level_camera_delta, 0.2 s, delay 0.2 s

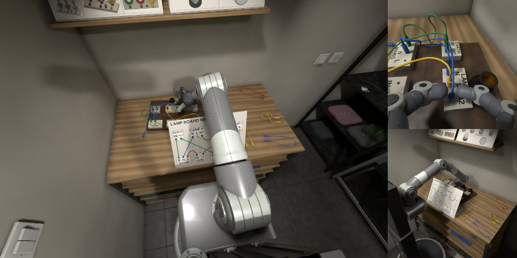R -137 793 761, -82 57 7, 8 0 100, 12, tips 0 -19 158, 30 122 159, 0 17 160, -30 124 158. Base. Head -9 55. Camera 876, 0 82 57, 100 0 0

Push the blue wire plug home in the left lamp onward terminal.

R500500500500500500491t500505500i500502498m500495500r500500500 B500500500
